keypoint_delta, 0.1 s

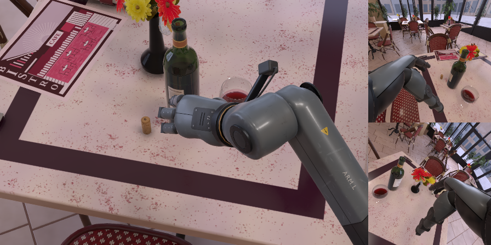R 175 733 1015, 0 100 0, -97 0 23, 96, tips 17 -13 122, 29 106 123, 6 107 125, -18 107 121. L 9 810 652, 14 82 56, 97 0 -23, 96, tips 17 13 122, 29 -106 123, 6 -107 125, -18 -107 121. Camera 1099, -3 79 62, 100 3 0

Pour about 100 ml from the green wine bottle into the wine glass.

R500500500 L482539495505478526505477526
